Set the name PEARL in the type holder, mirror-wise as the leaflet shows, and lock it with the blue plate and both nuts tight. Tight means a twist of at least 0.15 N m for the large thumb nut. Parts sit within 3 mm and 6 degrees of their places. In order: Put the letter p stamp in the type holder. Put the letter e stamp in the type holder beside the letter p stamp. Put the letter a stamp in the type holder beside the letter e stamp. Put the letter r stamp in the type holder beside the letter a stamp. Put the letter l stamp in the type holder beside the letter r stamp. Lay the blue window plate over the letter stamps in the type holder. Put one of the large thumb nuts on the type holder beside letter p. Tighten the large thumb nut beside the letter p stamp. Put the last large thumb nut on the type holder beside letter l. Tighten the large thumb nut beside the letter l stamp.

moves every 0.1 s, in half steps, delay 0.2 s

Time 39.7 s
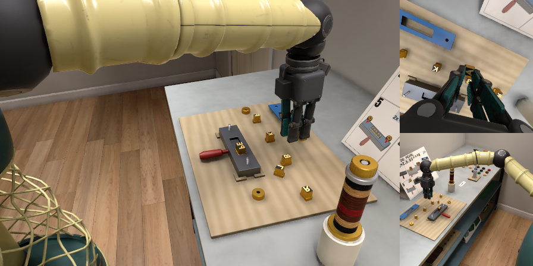C534 R545593388501600497523497403016e451511317

R437498525493594504500
R439500527492596506500
R437500528493598507500
R437500528494598506500
R444504524496590508500
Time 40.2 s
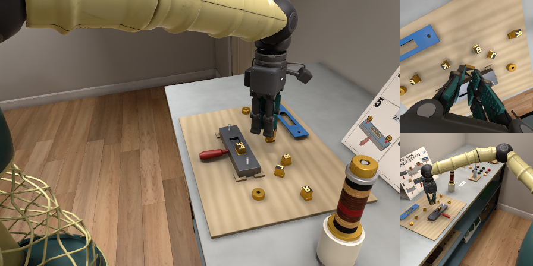C534 R528593394494599492442490419016e448500320

R454510521498574508500
R473522513499546506500
R487526506499520503500
R496518501
R498506501500502500500
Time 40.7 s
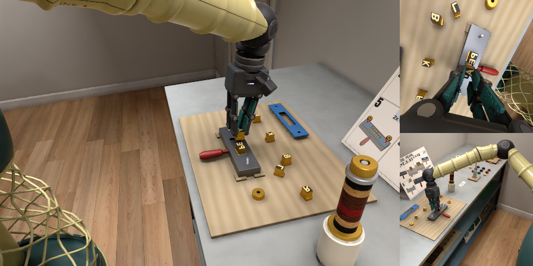C534 R515596400484599496404484478016e446494322

hold
hold
R500504500
R501510497
R501512497
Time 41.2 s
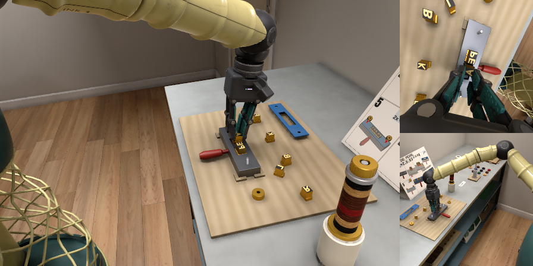C534 R514598400483599497403483481016e447495322

R502510499
R504504502
R507502503502500496500
R503504501503500486500
R499506498504498478500
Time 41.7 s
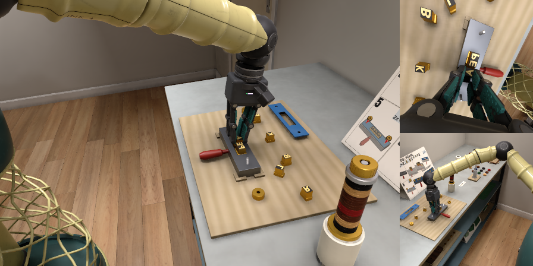C534 R515601400483598497403483481016e448497323

R499508496504498478500
R498504494504500481500
R499504496
R501502497502500496500
R502502499
